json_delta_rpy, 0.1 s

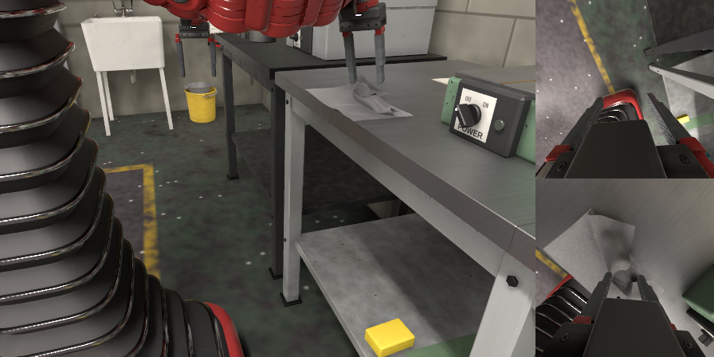R 545 16 916, 22 4 -98, 64 -76 11, 47. L 249 469 858, 0 0 -100, 97 -26 0, 80. Camera 123 -698 1087, 25 86 -45, 96 -28 -1

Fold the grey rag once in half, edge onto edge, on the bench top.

{"right": {"position": {"x": 3.8, "y": 1.0, "z": -1.0}, "rotation": {"roll": 0.6, "pitch": 1.3, "yaw": -3.9}, "grip": 0.63}}
